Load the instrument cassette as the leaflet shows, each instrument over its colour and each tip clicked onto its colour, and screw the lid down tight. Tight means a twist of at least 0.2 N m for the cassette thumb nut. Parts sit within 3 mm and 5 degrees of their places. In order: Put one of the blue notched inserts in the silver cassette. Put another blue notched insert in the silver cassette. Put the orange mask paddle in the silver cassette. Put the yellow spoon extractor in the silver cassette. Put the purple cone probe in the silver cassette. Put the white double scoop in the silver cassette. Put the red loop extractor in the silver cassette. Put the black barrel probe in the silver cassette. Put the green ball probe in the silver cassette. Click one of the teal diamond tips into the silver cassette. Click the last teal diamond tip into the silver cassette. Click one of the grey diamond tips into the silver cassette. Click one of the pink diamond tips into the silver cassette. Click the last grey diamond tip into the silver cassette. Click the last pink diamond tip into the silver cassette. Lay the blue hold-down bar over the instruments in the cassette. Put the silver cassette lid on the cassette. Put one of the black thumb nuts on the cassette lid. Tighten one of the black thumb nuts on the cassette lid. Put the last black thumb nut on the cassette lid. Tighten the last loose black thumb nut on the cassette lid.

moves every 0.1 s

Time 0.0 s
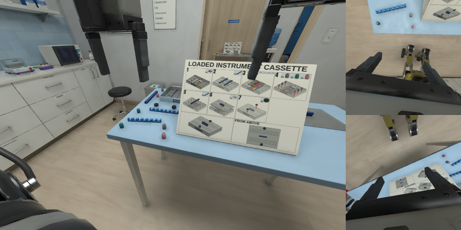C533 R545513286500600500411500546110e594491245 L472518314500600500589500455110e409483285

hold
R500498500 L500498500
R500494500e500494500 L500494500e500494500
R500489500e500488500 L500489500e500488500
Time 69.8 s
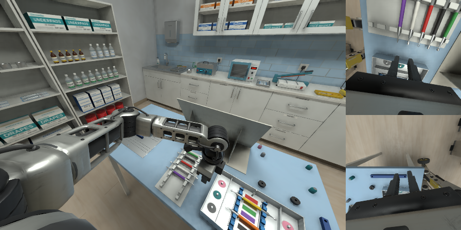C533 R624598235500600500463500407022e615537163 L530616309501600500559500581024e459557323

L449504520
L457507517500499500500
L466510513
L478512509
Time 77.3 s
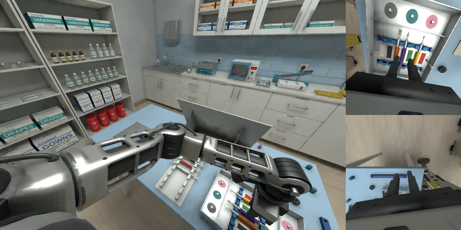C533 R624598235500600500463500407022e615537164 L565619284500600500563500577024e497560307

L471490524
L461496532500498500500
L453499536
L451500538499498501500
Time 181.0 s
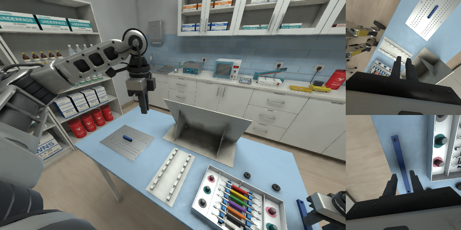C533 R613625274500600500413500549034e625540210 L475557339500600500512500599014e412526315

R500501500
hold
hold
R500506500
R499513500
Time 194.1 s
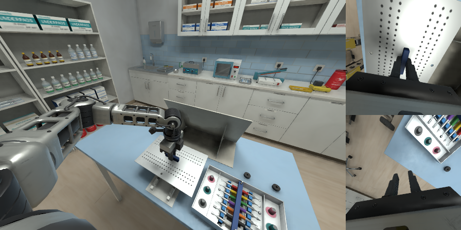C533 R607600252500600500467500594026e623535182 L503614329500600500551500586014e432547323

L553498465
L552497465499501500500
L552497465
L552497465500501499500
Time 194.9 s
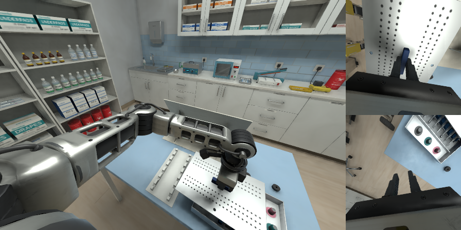C533 R607600252500600500467500594026e623535182 L548613298499600500554501584014e479552320

L534503476
L524506484
L516507490
L508506495
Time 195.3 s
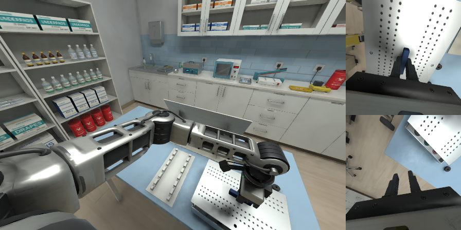C533 R607600252500600500467500594026e623535182 L559615290500600500554500584014e491554313

L503504498
hold
hold
hold
L499504500
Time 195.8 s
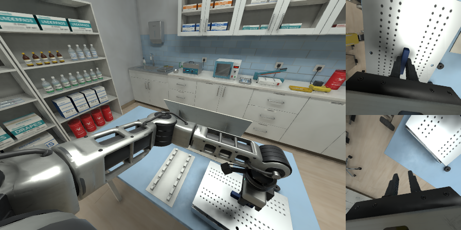C533 R607600252500600500467500594026e623535182 L560617290500600500554500584014e492555312

L499508500
L499508500
L500506500
L500504500
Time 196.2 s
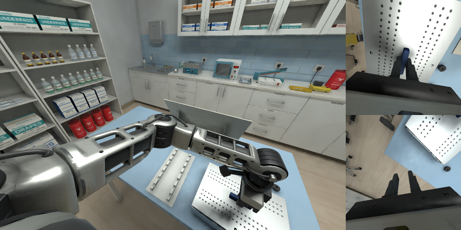C533 R607600252500600500467500594026e623535182 L560620290500600500554500584014e492556312

L500502500
L500500500
hold
hold
L500502500
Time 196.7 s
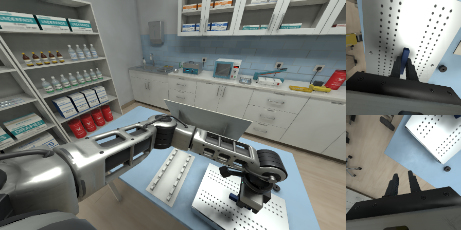C533 R607600252500600500467500594026e623535182 L560621290500600500554500584014e492557312

L500505500
L500505500
L500504500
hold
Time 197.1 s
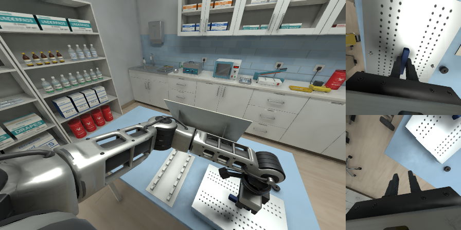C533 R607600252500600500467500594026e623535182 L560623290500600500554500584014e492558311

L500501500
hold
hold
L499502500500500500515
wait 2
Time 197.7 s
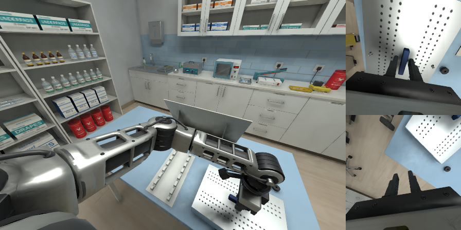C533 R607600252500600500467500594026e623535182 L560624290500600500554500584029e492558311

L500500500
hold
L500499500
R500501504500499500518 L500494500
R501503512500497500500 L499487501
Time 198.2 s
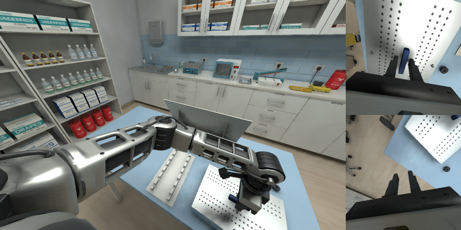C533 R607600253500600500466500594026e623535183 L560622290500600500554500584029e492557312

R501506523500494500500 L492482505500498500500
R502509534500491500500e506497537 L484479510500496500500e493495508
R502511544500488500500e505497547 L472480516500493500500e471490519
R503512552500486499500e502500554 L460485523500490500500
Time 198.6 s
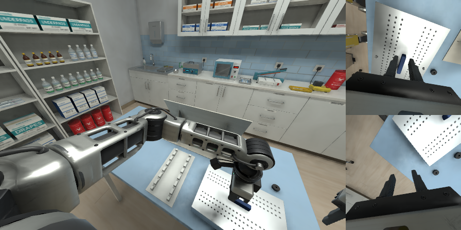C533 R608605269500600500452500588044e625534198 L550613295500600500547499588029e484554317

R503514556500485499500e497503557 L451489529500489500500
R503515557501485500500 L448489530499488500500
R503518555501485500500 L447490530499487500500
R502521551501486500500 L447490531500487501500
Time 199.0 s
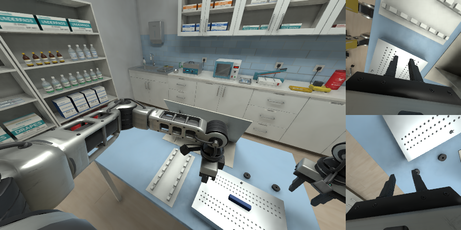C533 R609612293500600500434500575044e623537223 L528609308501600500530500595029e461550325

R502523543500488500500 L447489531500487501500
R502525532501491500500 L446489531500488501500
R501524520501494499500 L446490530500488500500
R501520510 L447490530500487500500
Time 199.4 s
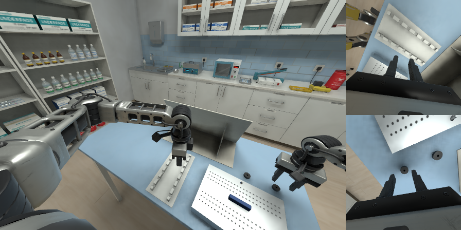C533 R610622306500600500425500566044e616543237 L505604322501600500511500599029e435546324

R501514504 L448490530499487501500
R501509502 L450489530500488501500
L454490527500489501500
L461492523500491500500
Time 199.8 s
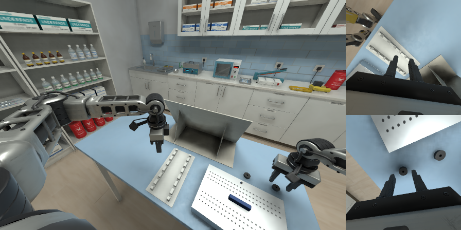C533 R610626307500600500425500566044e615546239 L484600334500600500494500600029e415542317

R500500499 L470494517500493500500
L478496512500495501500
L486497509500496501500
L492498505
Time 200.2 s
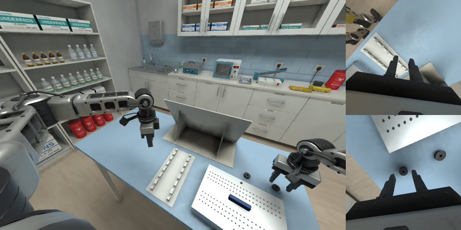C533 R610626306500600500425500567044e615546239 L475598339500600500486500599029e408541312

L496499502
hold
hold
hold
R500507501500499501500
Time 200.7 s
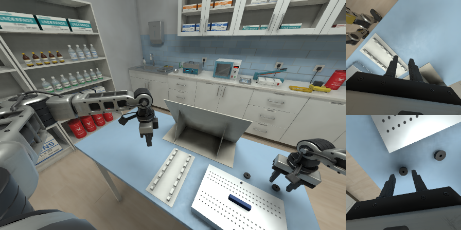C533 R610626306500600500425500567044e615546239 L475598339500600500487500599029e408540312

R501513501
R500515501
R500514500
R500511499
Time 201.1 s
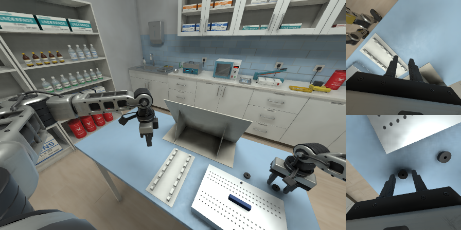C533 R610631307499600500425500566044e613549240 L475598339500600500487500599029e408540312

R500506500
R500504501
R500503500
hold
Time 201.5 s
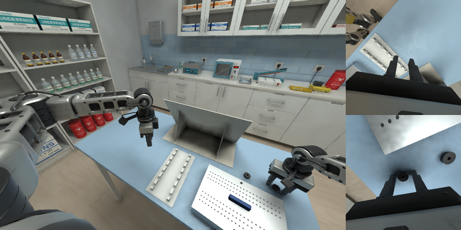C533 R610634307499600500425500566044e613550240 L475598339500600500487500599029e408540312

hold
R500500500500500500474
hold
hold
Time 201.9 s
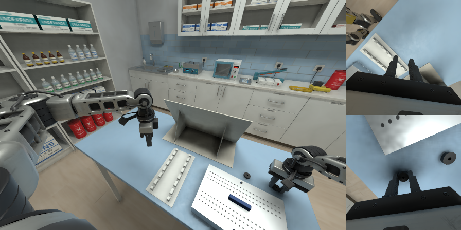C533 R610634307499600500425500566026e613550240 L475598339500600500487500599029e408540312

hold
hold
R500500500500500500491
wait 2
R500491500
R500481500
R498470499500499500500 L500500500
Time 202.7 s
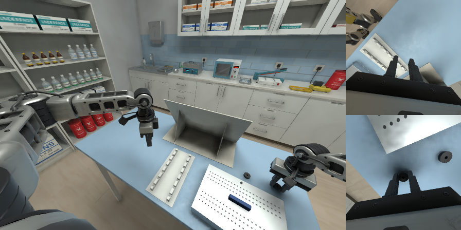C533 R610630307499600500425499566026e614548240 L475598339500600500487500599029e408540312

R495463497500497500500
R487465493500492500500
R478472487499486500500e507481491
R465484480499478500500
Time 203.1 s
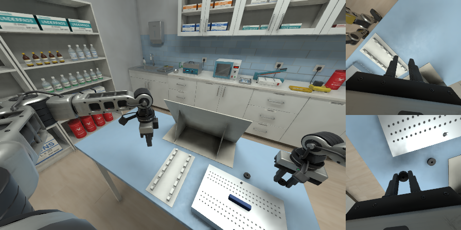C533 R604615304500600500417500556026e617540235 L475598339500600500487500599029e408541312

R455493474500472500500
R450498471500469500500
R447499470499467500500
R446500469499466500500
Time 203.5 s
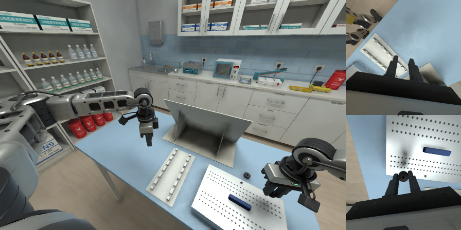C533 R583613291500600500401500514026e619538232 L475598339500600500487500599029e408540312

R446501470500467501500
R448502470500468501500
R451502472499469500500e490501519
R458504476499474500500e489502520
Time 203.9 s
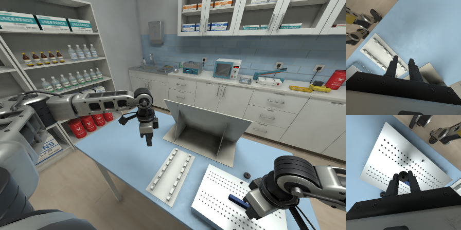C533 R561614278500600500406500465026e616539238 L475598339500600500487500599029e408540312

R466506481500479501500e488505518
R476509486500485501500e490506514
R485510492500491500500
R492508496500496500500
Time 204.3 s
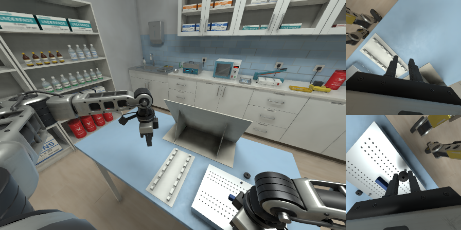C533 R549617272500600500417500444026e612541244 L475598339500600500487500599029e408540312

R497505498
R500502500
R501501501500500500500
hold
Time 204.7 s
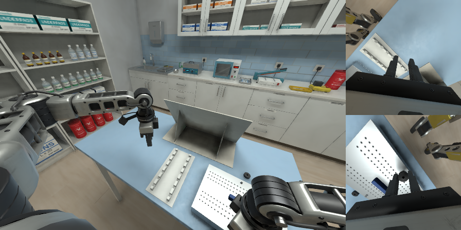C533 R549619272500600500418500443026e612542244 L475598339500600500487500599029e408540312

R500500500
hold
R499503500
R499507500
R499508500
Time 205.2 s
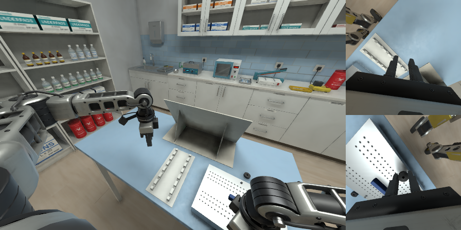C533 R548620272500600500418500443026e611542245 L475598339500600500487500599029e408540312

R499506500
R500503500
R500502500
hold
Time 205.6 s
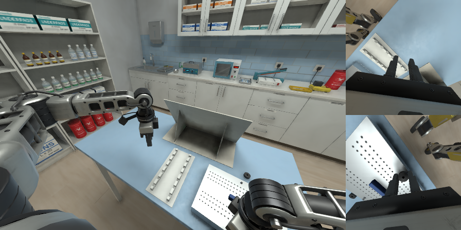C533 R548622272500600500418500443026e611544245 L475598339500600500487500599029e408540312

hold
hold
R500503500
R500505500500504500500
R499504500500523500500
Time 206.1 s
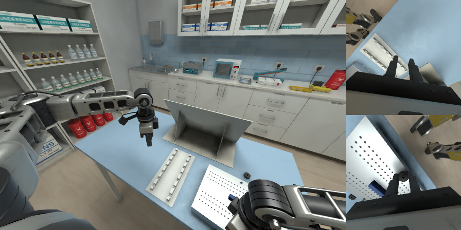C533 R548623272500600500417500445026e611544245 L475598339500600500487500599029e408540312

R499502500500543500500
R499502500500553500500
R499502500500556500500
R499502500500556501500
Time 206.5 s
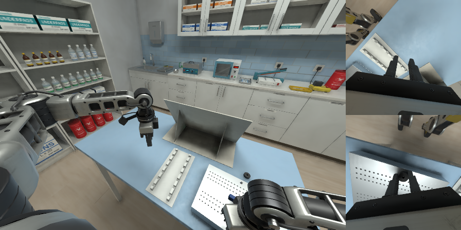C533 R548623272500600500401500513026e611549243 L475598339500600500487500599029e408540312

R499502500500555501500
R499502500500555500500
R499502500500556500500e500512495
R499502500500556501500
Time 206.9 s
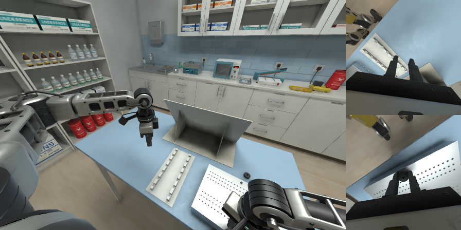C533 R548623272500600500442500582026e612555240 L475598339500600500487500599029e408540312

R499502500500556501500
R499502500500556500500
R499502500500555500500
R499502500500555500500
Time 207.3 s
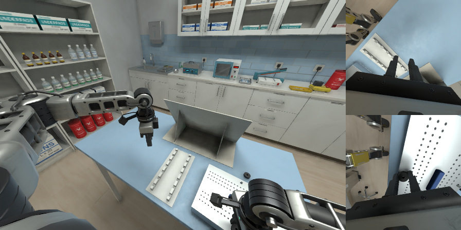C533 R548623272500600500521500598026e611560238 L475598339500600500487500599029e408540312

R499502500500556500500
R499502500501556501500
R499502501501556500500e497512494
R499502501500555500500
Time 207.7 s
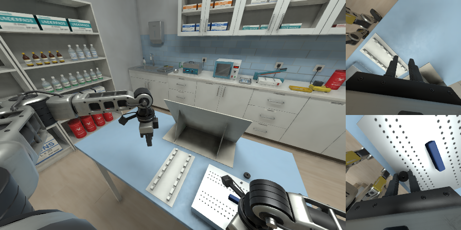C533 R548623272500600500586500551026e610566235 L475598339500600500487500599029e408540312

R499502501500555500500
R499502501500556500500
R499502501500556500500
R499502501500556500500
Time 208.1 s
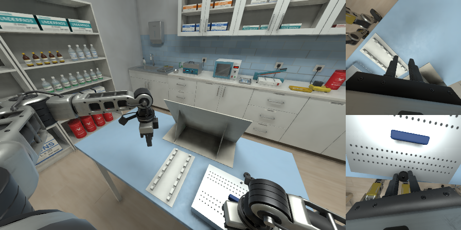C533 R548623272500600500596500471026e608572232 L475598339500600500487500599029e408540312

R499502501500556500500
R499502501500555500500
R499502500500555500500
R499502500500556500500e492514493
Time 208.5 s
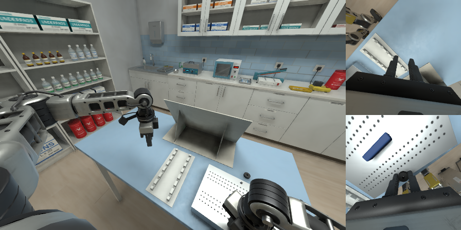C533 R548623272500600500544500410026e605579228 L475598339500600500487500599029e408540312

R499502500500552500514
R500502500500533500512
R500501500
R500500501500502500500
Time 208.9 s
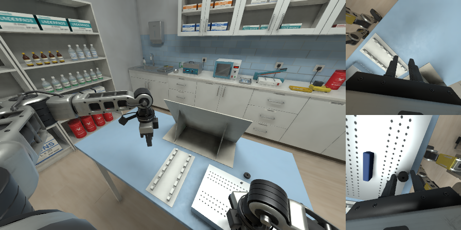C533 R548624272500600500496500400038e603582227 L475598339500600500487500599029e408540312

R500500500500496500500
R500500500500477500500
R500500500500457500500
R501500500500448500500
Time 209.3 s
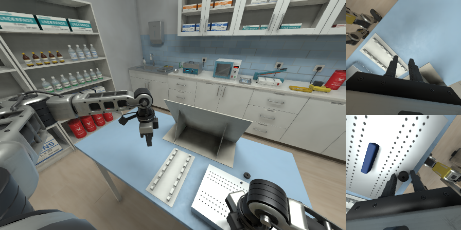C533 R548624272500600500529500404038e604580228 L475598339500600500487500599029e408540312

R501500500500447500500
R500499500500446500500
R500499500500446500500
R500500500500446501500
